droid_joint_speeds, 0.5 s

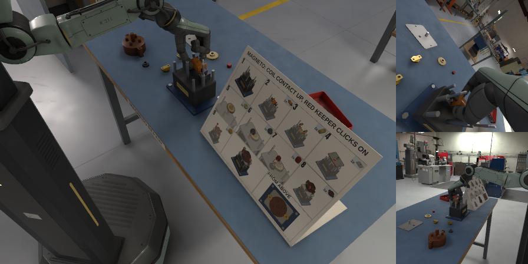R joints 55 -6 105 -7 -61 -16, 330 -391 123, -21 -19 -96, 73 -68 -3, 14, tips 22 33 148, 21 77 150, 8 54 75, -14 51 68. Torso joints 830. Base. Camera -461 -545 738, 63 12 -77, 17 -99 -2

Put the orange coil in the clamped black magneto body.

[-0.04, 0.00, -0.01, -0.11, -0.01, 0.18, 1.00, -0.002, -0.020, 0.009, -0.002, 0.018, 0.009, 0.000, 0.000, 0.000, 0.000, 0.000, 0.000, 0.000, 0.000, 0.000, 0.000]
